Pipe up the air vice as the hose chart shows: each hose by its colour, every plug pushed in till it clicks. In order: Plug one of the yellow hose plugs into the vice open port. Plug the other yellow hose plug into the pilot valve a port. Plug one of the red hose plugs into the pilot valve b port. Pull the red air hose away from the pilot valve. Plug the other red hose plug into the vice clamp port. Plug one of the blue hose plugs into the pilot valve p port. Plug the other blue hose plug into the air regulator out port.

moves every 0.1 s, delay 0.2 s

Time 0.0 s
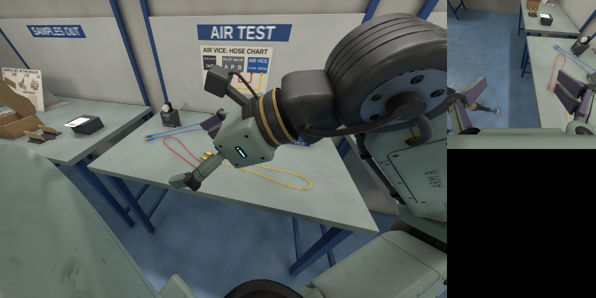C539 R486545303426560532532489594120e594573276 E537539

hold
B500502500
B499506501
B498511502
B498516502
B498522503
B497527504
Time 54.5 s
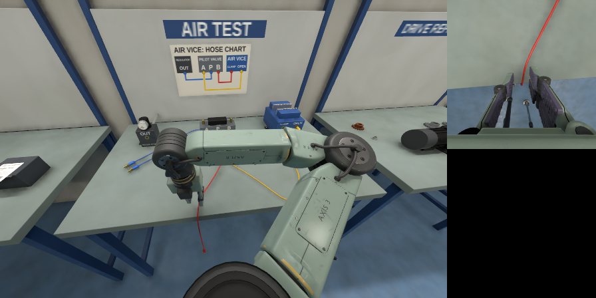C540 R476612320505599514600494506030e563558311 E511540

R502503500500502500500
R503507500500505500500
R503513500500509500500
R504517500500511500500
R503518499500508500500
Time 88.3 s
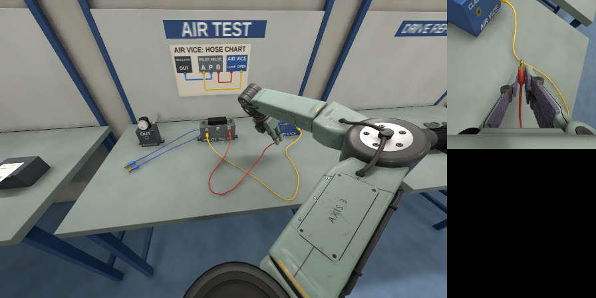C540 R561599387557581515557475422012e568545298 E511540

R519500511500481501500
R518501512500481501500
R518502513500482500500
R517503513501482500500
R517504512501481500500
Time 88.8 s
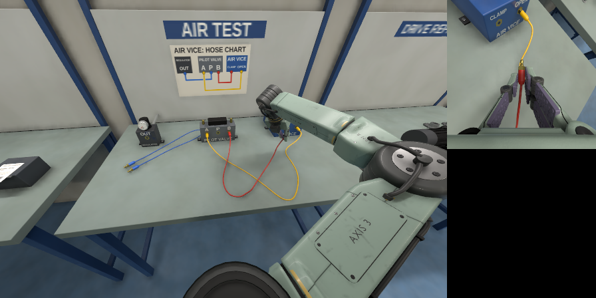C540 R571599394548581533580474446012e577551290 E511540

R517504513500481500500
R516506514500481500500
R515507515500481500500
R514508515500481500500
R512508515500482500500
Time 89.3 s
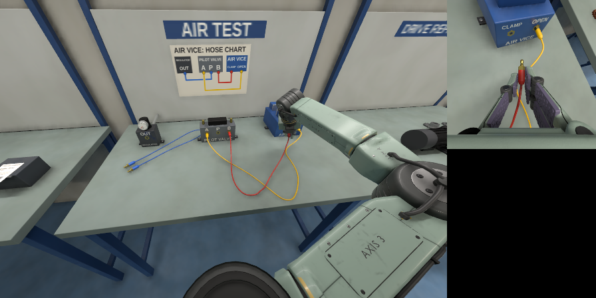C540 R580602401533581548594475477012e582558284 E511540

R510510516500482500500
R508510516501483500500
R506510516501485500500
R503509513500490500500
R501507511500495500500
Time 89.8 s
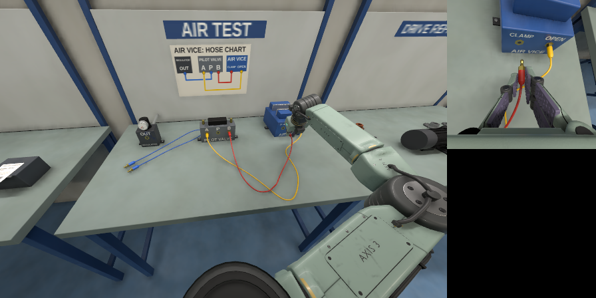C540 R585607410516581556596475508012e583566286 E511540

R500504506
hold
hold
hold
R499499505500499500500
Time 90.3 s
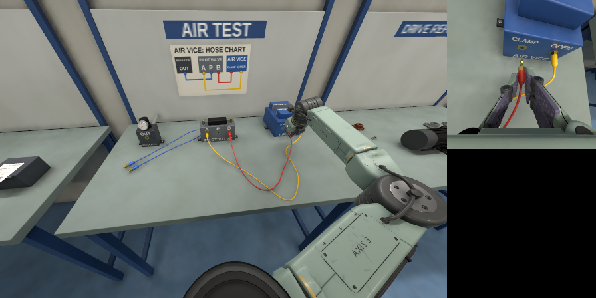C540 R586609412514581556596475512012e582568288 E511540

R498499511
R497499514
R498500515
R498500513
R499500510
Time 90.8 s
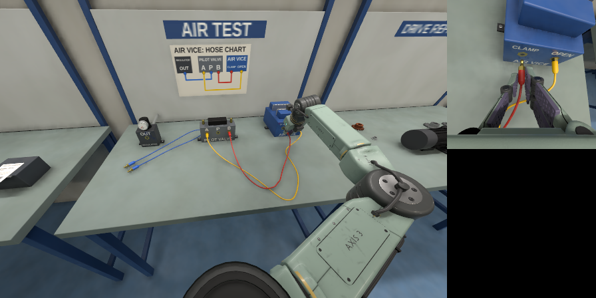C540 R585609418513582556596475514012e579569294 E511540

R499500508
R498499509
R498499510
R498500511
R498500512
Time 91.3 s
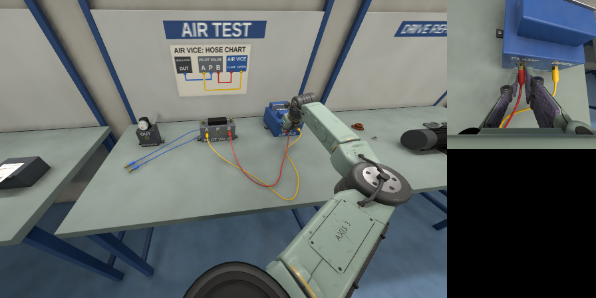C540 R584609422514582555596475513012e576569299 E511540

R497500513
hold
hold
R498499506
R498499502
R498499499
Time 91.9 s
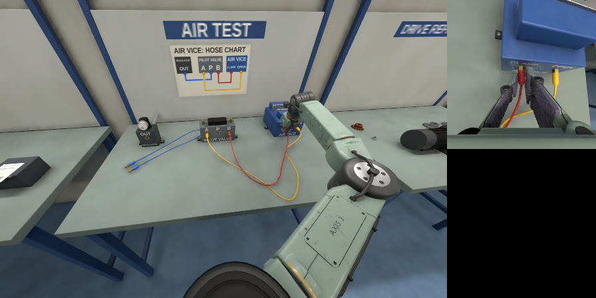C540 R585609424514583554596475513012e575569301 E511540

R498499497
R498499497
R498499497
hold
hold
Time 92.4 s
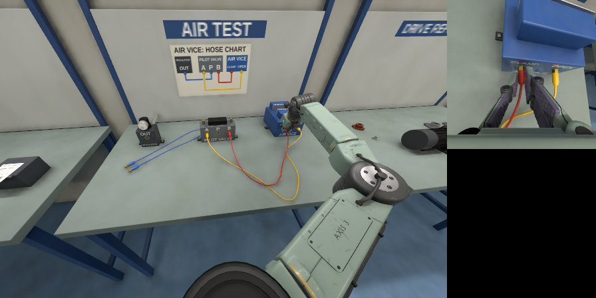C540 R584609423514581557596474513013e576569298 E511540

R499499497499499500517
hold
hold
hold
hold
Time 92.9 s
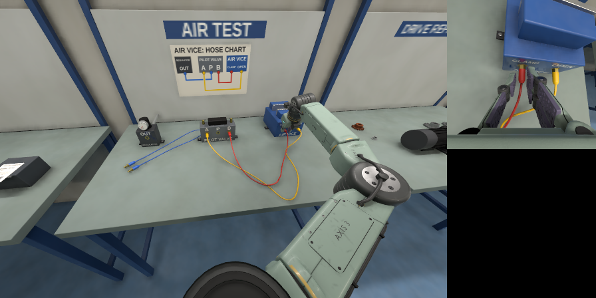C540 R584609422514581557596474514030e577569298 E511540

hold
R499497499
R498492496
R492484491
R483476486500498500500
R472474483500494500500
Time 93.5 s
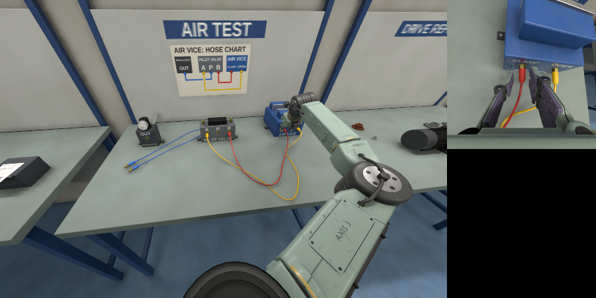C540 R583605420514581556596475514030e577567296 E511540

R461481482500488500500
R454488483500483501500
R453492485500481501500
R453495486500481500500
R452497487500480500500
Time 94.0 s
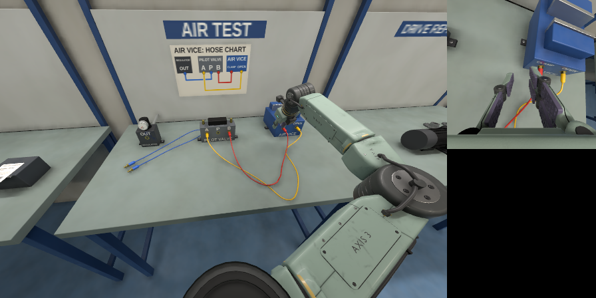C540 R562596411500581559590474535030e581563289 E511540

R452498488500480501500
R453498488500480501500
R452499488500480501500
R453500488500481501500
R452501489500481501500
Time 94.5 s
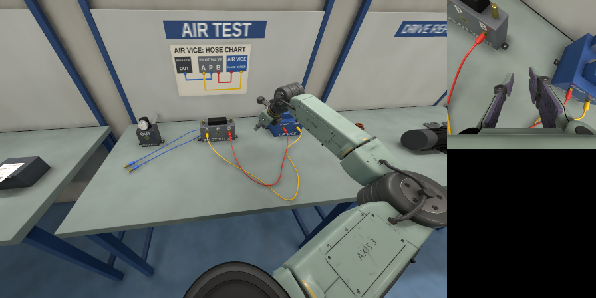C540 R536594405479581556572474565030e582566289 E511540

R451500489500480500500
R451501489500480500500
R452502490500480501500
R451502490500480501500
R452502490500481501500
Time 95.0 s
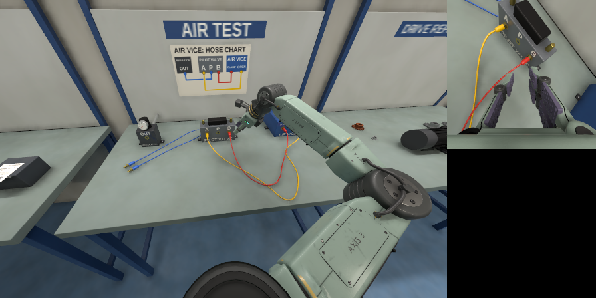C540 R510595399460580545544474586030e578569296 E511540

R452503490500481501500
R453503490500481500500
R453503491500481500500
R452503491500481501500
R451504492500480501500
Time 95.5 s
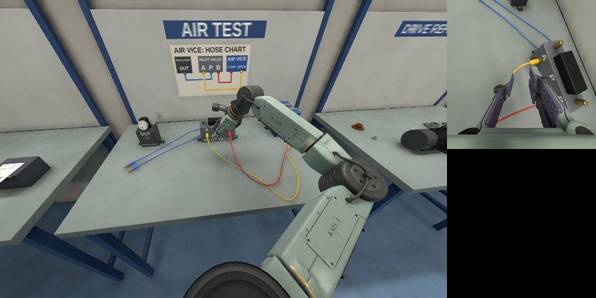C540 R487596394448580530514474595030e569573308 E511540

R453505492500481500500
R452504491500481500500
R451504490500481501500
R452505492500481501500
R451506492500481501500
